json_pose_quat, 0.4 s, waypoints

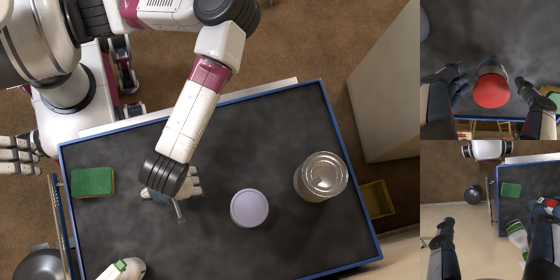R 460 3 1256, 0 0 -100, 0 100 0, 126, tips 0 -75 145, 23 74 147, 0 74 147, -23 74 147. L 541 292 1010, 0 -1 -100, 0 -100 1, 82, tips 0 54 145, 23 -45 147, 0 -45 147, -23 -45 147. Camera 691 338 2023, -23 6 -97, 26 97 0
{"right": {"position": [0.460, 0.003, 1.256], "rotation": [0.000, 0.000, 1.000, 0.000], "gripper": 0.126, "thumb": [0.000, -0.075, 0.145], "index": [0.023, 0.074, 0.147], "middle": [0.000, 0.074, 0.147], "ring": [-0.023, 0.074, 0.147]}, "left": {"position": [0.541, 0.292, 1.010], "rotation": [0.003, 1.000, 0.001, -0.002], "gripper": 0.082, "thumb": [0.000, 0.054, 0.145], "index": [0.023, -0.045, 0.147], "middle": [0.000, -0.045, 0.147], "ring": [-0.023, -0.045, 0.147]}}

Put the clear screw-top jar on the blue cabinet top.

{"left": {"gripper": 0.075, "thumb": [0.000, 0.055, 0.145], "index": [0.023, -0.038, 0.147], "middle": [0.000, -0.037, 0.147], "ring": [-0.023, -0.037, 0.147]}}
